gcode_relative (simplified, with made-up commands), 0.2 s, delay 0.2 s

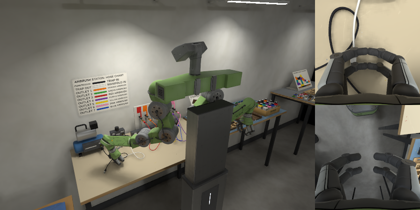R 16 -512 195, 0 0 -100, 100 -8 0, 25, tips 18 -21 131, 18 21 130, -18 21 131, -18 -21 131. L 408 390 10, 10 -30 -95, -96 -29 -1, 0, tips 18 5 131, 18 -5 132, -18 -6 127, -18 7 127. Base. Camera -776 668 982, 81 -43 -39, -48 -88 -3

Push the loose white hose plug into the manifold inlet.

T1 G91 G1 X0.4 Y0.2 Z0.1 A0.0 B0.0 C0.0 S25.1
T2 G91 G1 X0.3 Y-0.1 Z-0.4 A0.0 B0.0 C0.0 S29.6
T2 M100 (thumb) -0.1 14.7 2.7
T2 M100 (index) 0.0 -15.2 2.1
T2 M100 (middle) 0.0 -9.9 1.9
T2 M100 (ring) 0.0 11.3 2.1
